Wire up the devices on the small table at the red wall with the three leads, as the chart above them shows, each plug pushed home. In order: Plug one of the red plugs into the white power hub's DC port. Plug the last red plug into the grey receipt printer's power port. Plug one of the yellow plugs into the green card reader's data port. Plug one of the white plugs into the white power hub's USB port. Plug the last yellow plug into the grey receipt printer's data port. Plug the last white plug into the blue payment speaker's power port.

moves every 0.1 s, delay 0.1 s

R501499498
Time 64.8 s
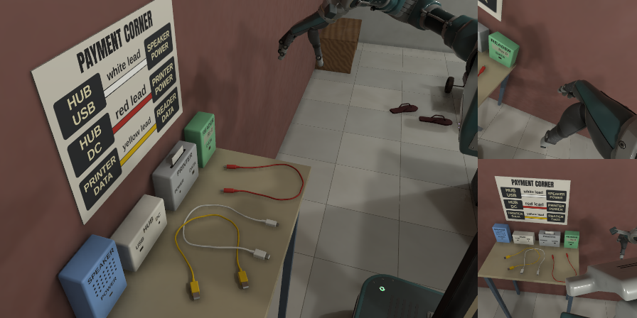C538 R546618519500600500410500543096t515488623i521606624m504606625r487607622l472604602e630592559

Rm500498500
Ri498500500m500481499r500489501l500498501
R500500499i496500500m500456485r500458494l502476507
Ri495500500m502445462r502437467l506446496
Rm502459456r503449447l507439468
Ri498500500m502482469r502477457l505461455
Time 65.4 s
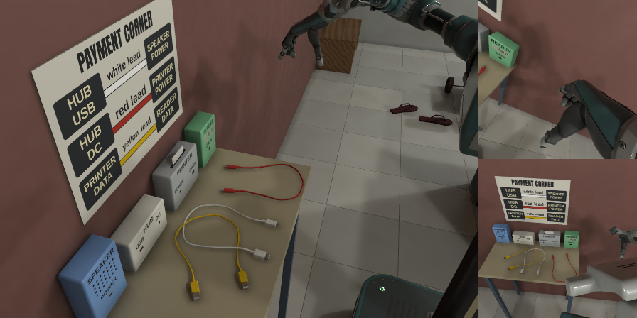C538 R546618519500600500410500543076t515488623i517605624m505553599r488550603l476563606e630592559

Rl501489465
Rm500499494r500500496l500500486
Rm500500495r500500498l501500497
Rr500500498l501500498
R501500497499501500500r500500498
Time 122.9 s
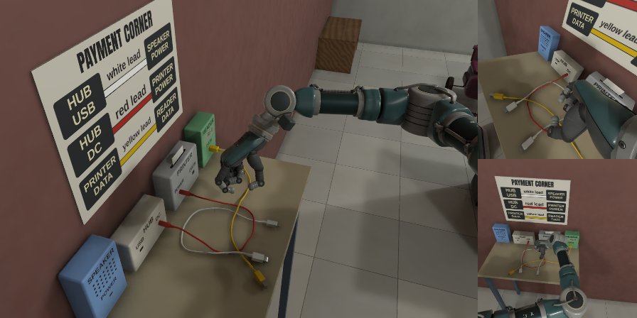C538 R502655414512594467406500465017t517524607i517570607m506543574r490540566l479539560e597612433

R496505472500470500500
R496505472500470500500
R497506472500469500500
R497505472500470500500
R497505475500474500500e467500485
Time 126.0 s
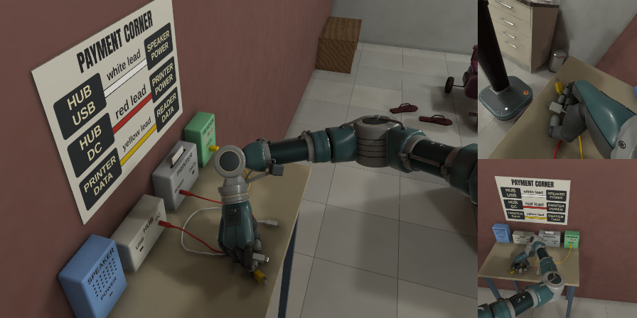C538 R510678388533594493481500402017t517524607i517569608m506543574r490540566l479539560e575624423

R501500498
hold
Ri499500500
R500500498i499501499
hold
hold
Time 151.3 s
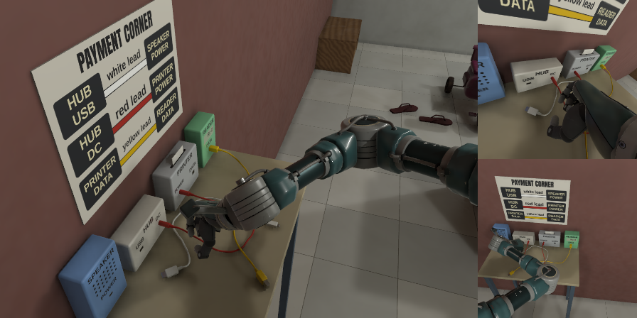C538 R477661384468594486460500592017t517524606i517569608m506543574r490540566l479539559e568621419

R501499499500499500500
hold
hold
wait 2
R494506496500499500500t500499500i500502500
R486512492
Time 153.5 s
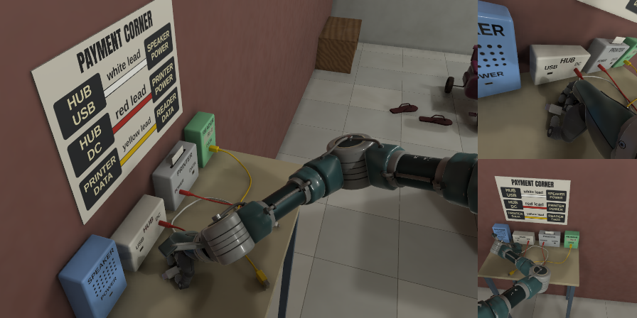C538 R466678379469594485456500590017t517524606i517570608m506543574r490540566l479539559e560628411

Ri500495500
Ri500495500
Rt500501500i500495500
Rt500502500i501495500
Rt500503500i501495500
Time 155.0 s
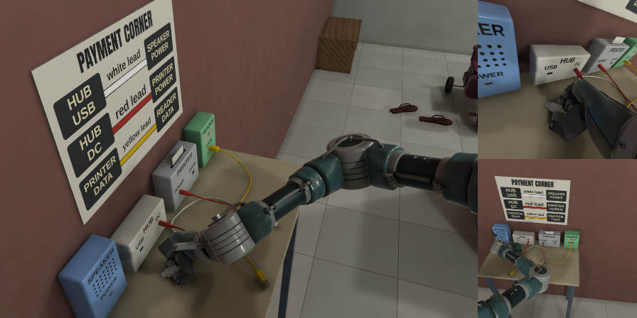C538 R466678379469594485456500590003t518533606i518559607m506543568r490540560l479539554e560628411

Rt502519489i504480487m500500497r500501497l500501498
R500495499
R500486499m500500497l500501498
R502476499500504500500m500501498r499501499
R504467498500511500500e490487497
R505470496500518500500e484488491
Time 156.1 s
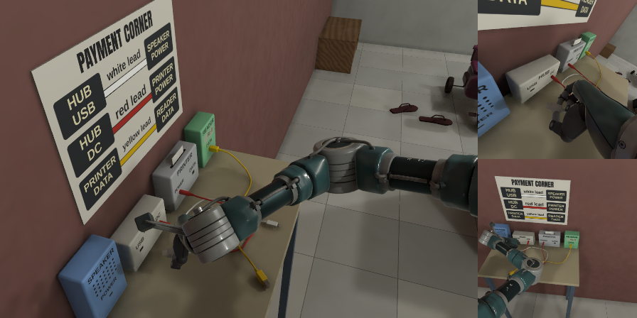C538 R468665379466594503510501600004t518533606i519559607m506545563r490542556l478541551e548626400

R494511503500518500500
R493509503500509500500
R494506502501503500500
R496504500501501500500
R498502499
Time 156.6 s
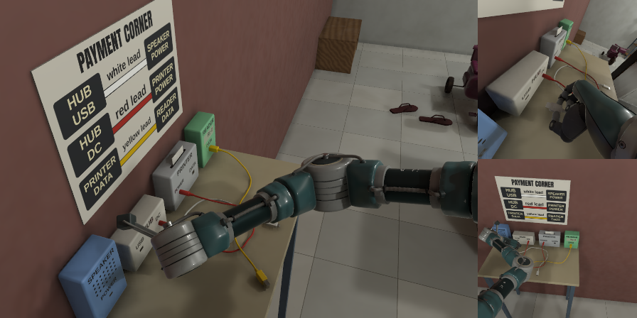C538 R465669382468594511532500595004t518533606i519559607m506545563r490542556l478541551e544627393

hold
hold
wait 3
R493500501499501500500
R485500504499502499500
R482500505500502499500
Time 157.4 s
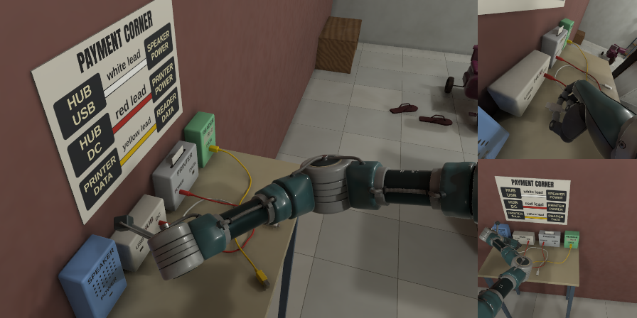C538 R463670383468594511533501594004t518533606i519559607m506545563r490542556l478541551e542626390

R483500505500502499500
R486500504
R490499502
R494499501
R495499501
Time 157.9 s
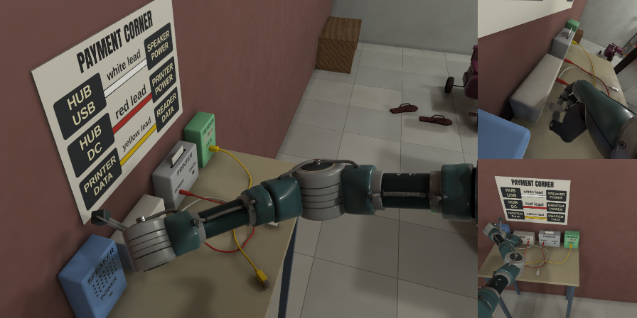C538 R455670385470595511536500593004t518533606i519559607m506545563r490542556l478541551e538624385

hold
hold
hold
hold
hold
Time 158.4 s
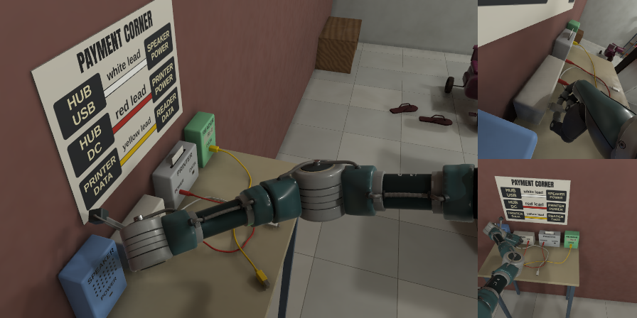C538 R454670385470595511536500593004t517534606i519559607m506545563r490542556l478541551e538624384

R498499500
R498499500500501500500
hold
R498498499500501500500
hold
hold
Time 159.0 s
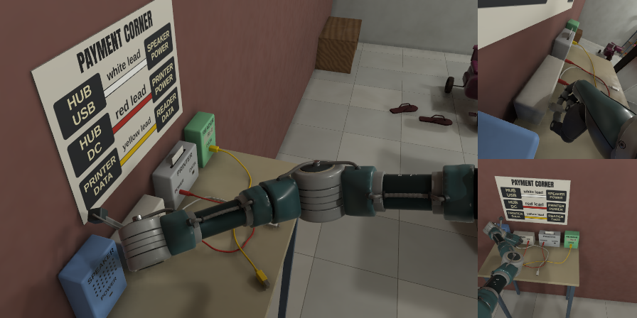C538 R454670385470595511537501593004t516534606i519559607m506545563r490542556l478541551e537624383

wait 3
R499499500499500501500
R500499499497500502500
R500499499495500502500
R500499499494500502500
R500499499494500502500
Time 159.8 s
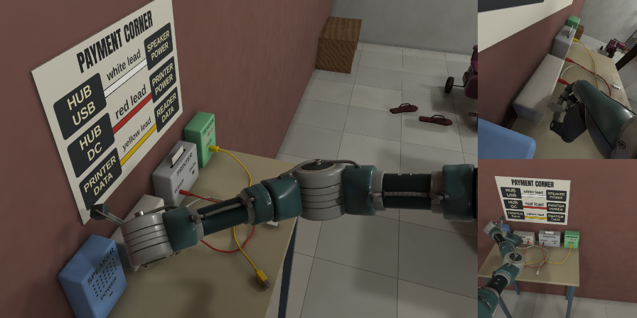C538 R454670385468594506537507593004t517533606i519559607m506545563r490542556l478541551e539624386

R499499499495500502500
R499500500497500501500
R498500500
hold
R498499499
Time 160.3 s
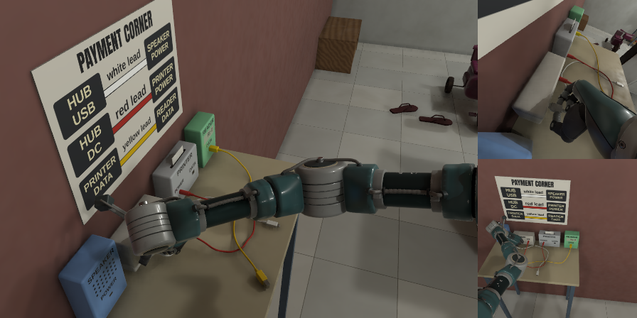C538 R454670385466594501537513592004t517534606i519559607m506545563r490542556l478541551e539625387

R498499499501500500500
Re498495499
hold
hold
hold
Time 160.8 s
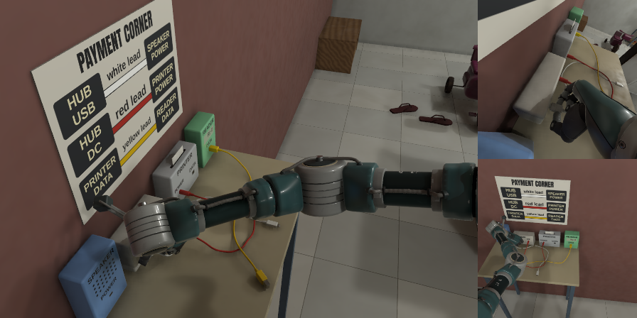C538 R454670385466594501537512592004t516534606i519559607m506545563r490542556l478541551e539624387

R498499500t505519489r500501499
R496499500500502500500
R495499500500504500500
R495499500500505500500
R496499500500504500500
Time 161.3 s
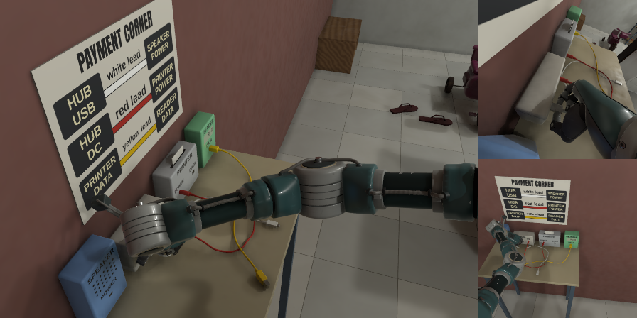C538 R453670385466594503542512590004t517533606i519559607m506545563r490543556l478541551e537623384

R496498500500504500500
R496498501500504500500
hold
R497499500
hold
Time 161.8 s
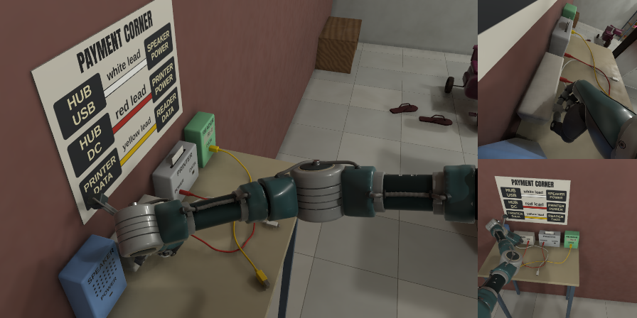C538 R452670385466594504546512588004t516534606i519559607m506545563r490543556l478541551e536622382

hold
hold
R497499501
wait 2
R501499499500497500500
R502499499500494500500
R503498499500494500500
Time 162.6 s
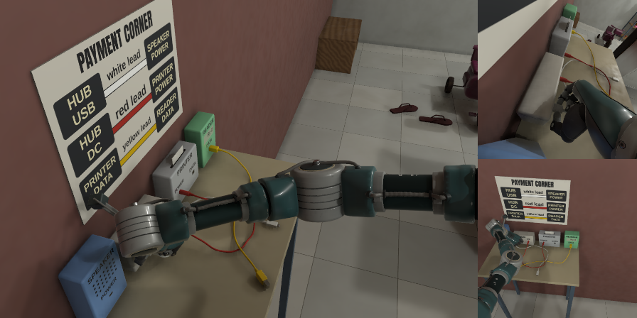C538 R453670385466594503543513589004t517533606i519559607m506545563r490543556l478541551e538623384

R504498498501494500500
hold
R503499498
hold
hold
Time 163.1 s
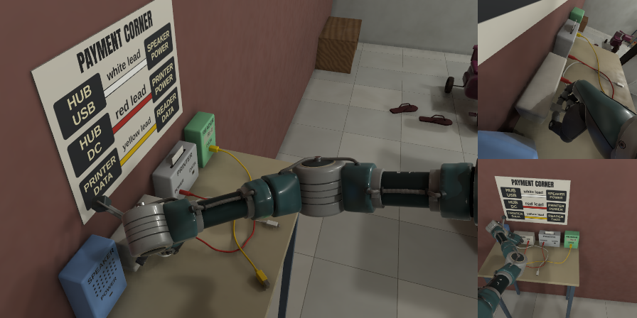C538 R453670385466594501537512592004t519533606i519559607m506545563r490543556l478541551e539624387

R501499499
hold
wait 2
R501499499
hold
hold
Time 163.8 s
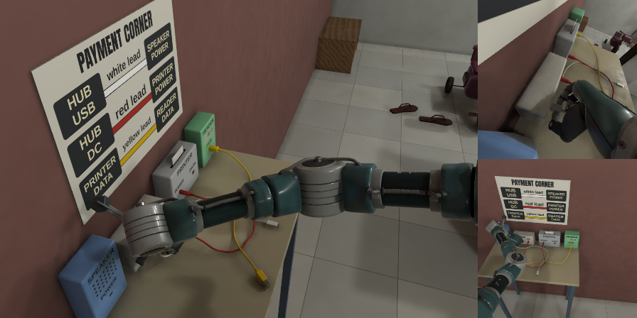C538 R453670385466594501537512592004t519533606i519558607m506545563r490543556l478541551e539624387

hold
Rt502514493i502486492
Rt501504498i501495498
Rt500499500i499500500
Rt500498500i499501500
Rt500498500i500501499
Rt500497500i500502499
Rt499494501i499507499m500499502r500499502l500499501
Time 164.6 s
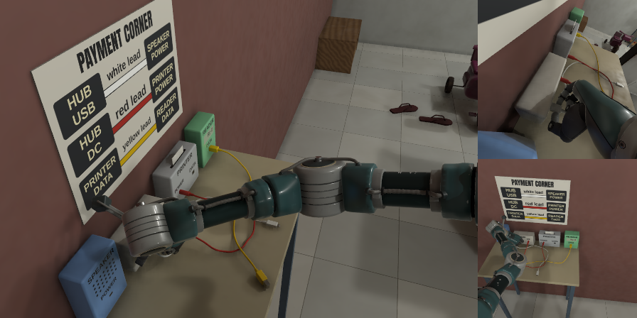C538 R453670385466594502537512592008t519530607i519561608m506545563r490543556l478541551e539624387

Rt498492500i498509500m500499506r500499504l500499503
Rt498496499i498506500m500498507r500498507l501498506
Rm500499507
Rm500500505r500499503
Rt500501500m500500504r500500502l500500502
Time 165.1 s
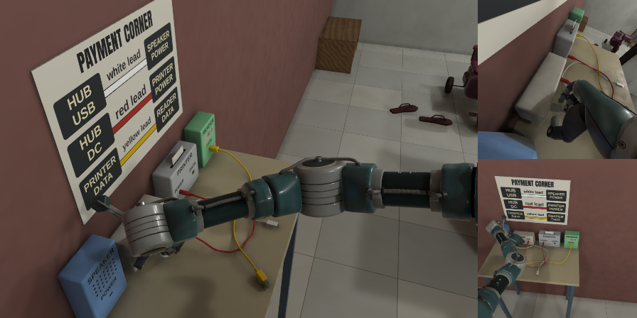C538 R453670385466594501537512592017t517524606i517569608m506543571r490541562l479539556e539624387

R502498498r500500502l500500502
R507490497500499500500r500500502
R513481496500497500500r500500502l500500502
R520473496501492500500
R524471496501485500500
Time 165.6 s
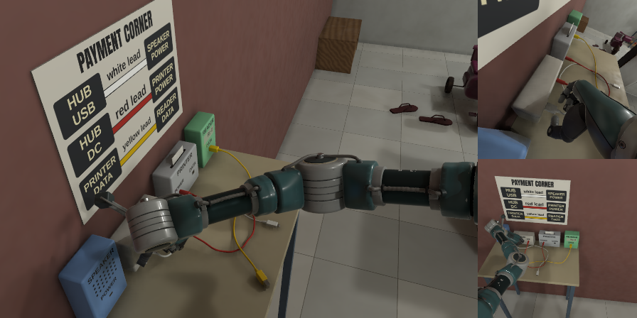C538 R457665384466594500534512593017t517525606i517569607m506543574r490540565l478539559e542623393

R525477498502477500500
R523485500503472500500e527494537
R521492501503471500500
R520493501503471500500
R520494500503470501500
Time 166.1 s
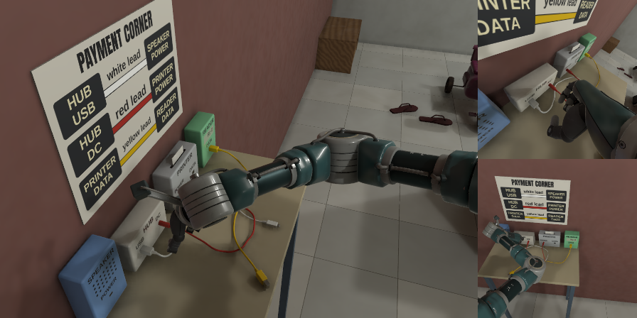C538 R469655384468594489488507599016t517525606i517569607m506543574r490541566l478539560e557621412

R520494500502470501500
R520495501502470502500e539495528
R520496502502470502500e540492526
R520497502501470501500
R519498501500470501500
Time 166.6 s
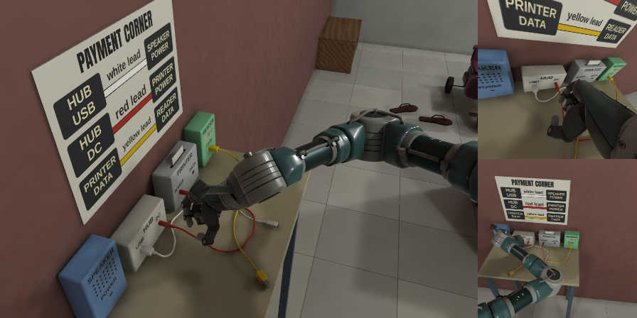C538 R481653385475594477436502577016t517525606i517569607m506543574r490541566l478539560e578618426

R519501501500470501500
R519504501500470501500
R519506501499469501500
R518507501499469501500
R518507502500469500500
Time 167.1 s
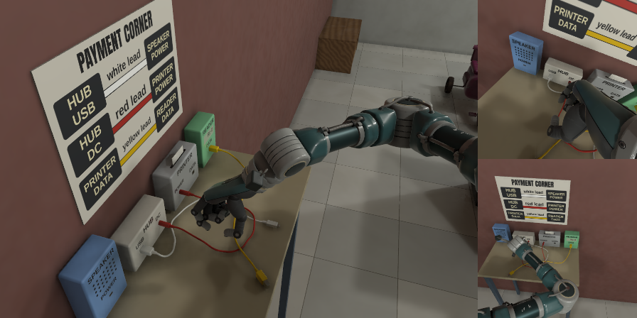C538 R492655385490594467404500529016t517525606i517569607m506543574r490541566l478539560e595616432

R518507501500469500500
R518507500499469500500
R517507500500470500500
R516507500500474500500e500501500
R513505499500478500500
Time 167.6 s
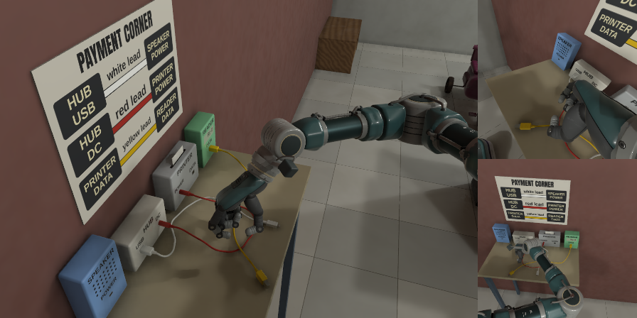C538 R502659386509594467404500473016t517525606i517569607m506543574r490541566l478539560e599616432

R509503499500485500500
R505502499500492500500
R503501499500496500500
R502500499500497500500
hold
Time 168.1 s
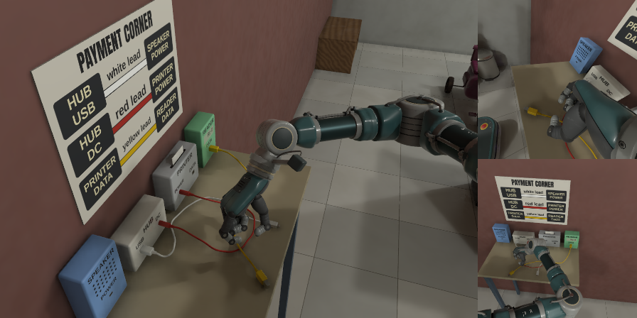C538 R505660386516594469411500454016t517525606i517569607m506543574r490541566l478539560e598617432

hold
hold
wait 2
R503505492501499500500t500498500i500502500
R506512484501498500500
R510519475500497500500i500501500
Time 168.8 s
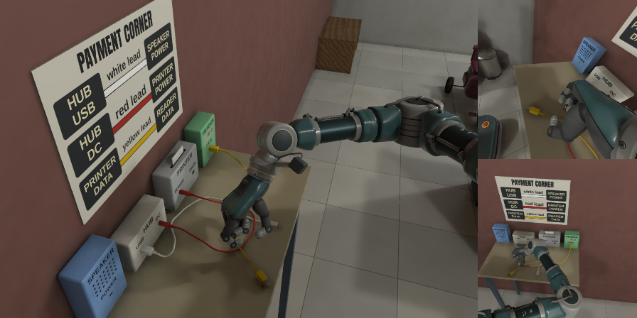C538 R507663383517594470412500452018t517523606i517571608m506543574r490541566l478539560e598618432

R511523471500497500500
R509524476501497500500
R505523484
R502519492500499500500
R499515496
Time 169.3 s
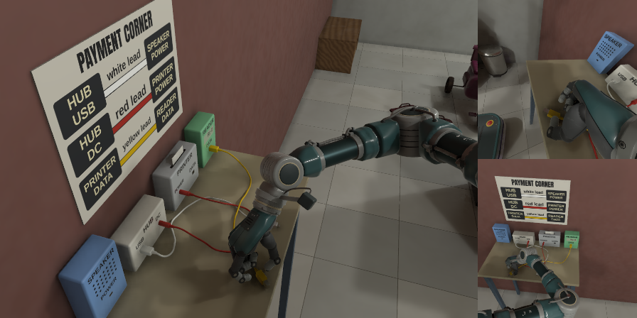C538 R510675373518594471415500448019t517523606i517571608m506543574r490541566l478539560e597623430

R497507496
R496499495
R495495495
R494494495
R493495495
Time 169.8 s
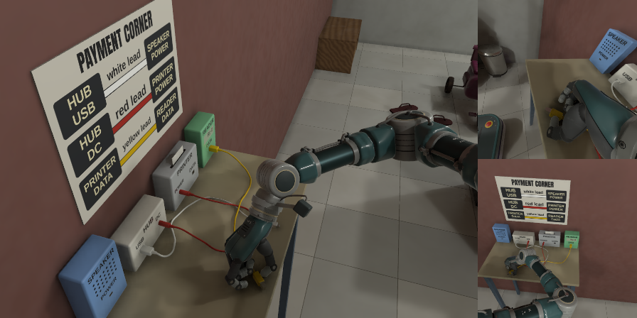C538 R508676371518594471415500448019t517523606i517571608m506543574r490541566l478539560e594624429

R494495496
R497494501
R500493507
R502495509
R503498508
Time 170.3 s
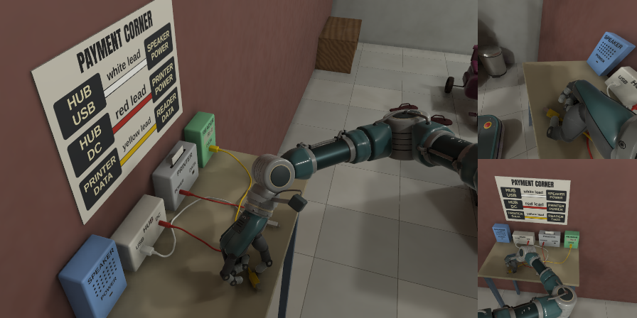C538 R506673373518594471415500448019t517523606i517571608m506543574r490541566l478539560e594623429

R502499506
R501499503e502495502
Re501497501
hold
hold
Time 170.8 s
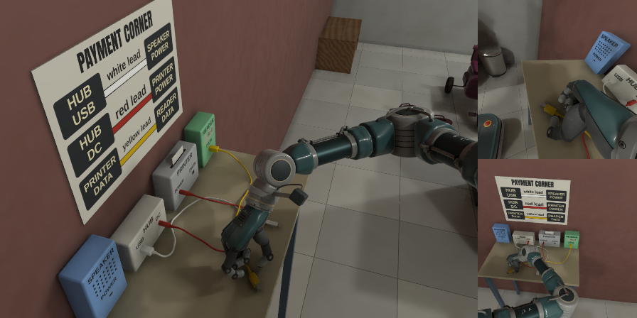C538 R506673375518594471415500448019t517523606i517571608m506543574r490541566l478539560e595622430

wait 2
R500505501500504500500
R498511503500507500500
R499513502500506500500
R499511501
R500507500
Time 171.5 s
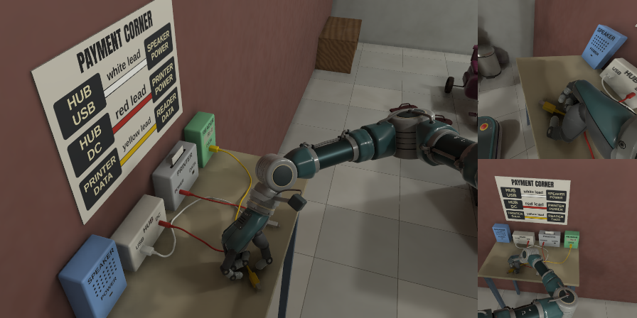C538 R506677377516594469411500455019t517523606i517571608m506543574r490541566l478539560e596624429

hold
Rt499500500
hold
Rt500503500i500498500
R500500498500501501500t500505500i500495500
hold
Ri501495500
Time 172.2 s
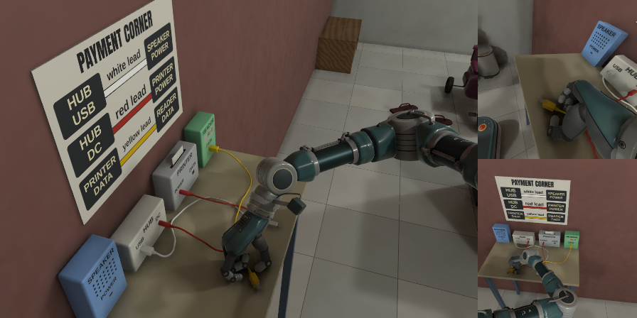C538 R505678377515594469411500455014t517526606i517567607m506543574r490541566l478539560e596624429

R501500499t500502500i501495500
Rt500502500i501495500
Rt500502500i500495500
Rt500503500i500495500
Rt500504500i500495500
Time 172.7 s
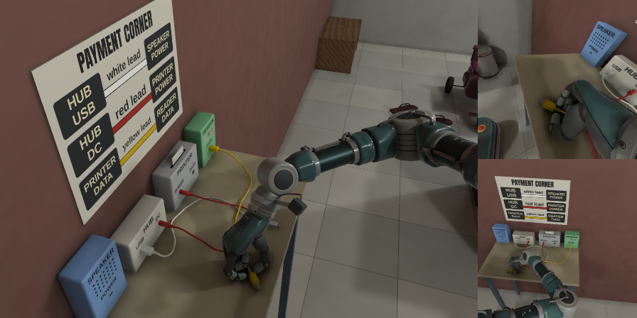C538 R506678377515594469411500455007t518529606i518560608m506543574r490541566l478539560e596624429

Rt500504500i501495500
Rt500504500i501495500
Rt500504500i501495500
Ri501495499
Rt500503499i500496498
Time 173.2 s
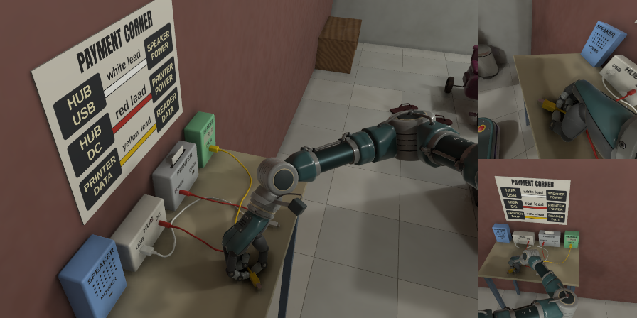C538 R506678377515594469411499455000t518535606i519553608m506543574r490541566l478539560e596624429

Rt501512494i502489493m500500498r500500498l501500498
Rt502519489i504482487m500500497r500500497
Rt502519488m500500497l501500497
Rt502514492i503486491m500500497r500500497
Rt501509496i502491495m500500497r500500497l501500497
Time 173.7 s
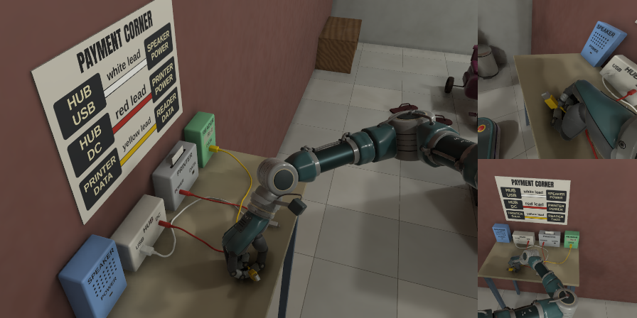C538 R506679377515594469411500455000t518540604i520548606m507543571r490540563l479539557e596624429

Rt501508497i502492495m500500497
Rt501509496m500500497r500500497l500500498
Ri502491494m500500497l500500498
Rm500500497r500501497l500500498
Rm500500497l500501498
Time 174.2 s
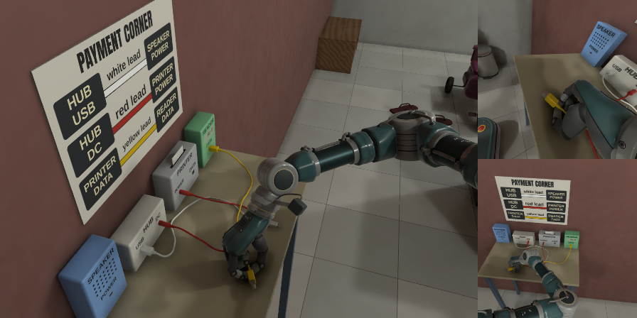C538 R506678377515594469411499455000t517540605i520548607m507543566r490540559l479539553e596624429

Rm500501498
Rm500501498r499501499
Rm500501499r499501499l500501499
Rt501508496i502493494l500501500
Rt501500500i500503498m500499504r500500502l500500502
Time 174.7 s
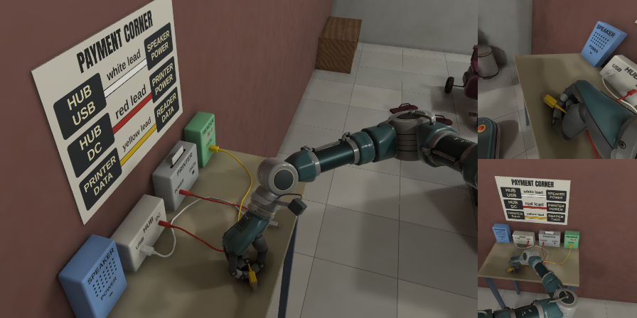C538 R506678377515594469411499455000t517540605i520548607m507545563r490542557l478541551e596624429

Rt500488501i498516500r500499507l501499505
Rt499486501i497521500m499499509r500499506l501497505
Rt499487502l500499505
Rt500491502m500500506r500500502l500500504
Rt500493501r500500502l500500502
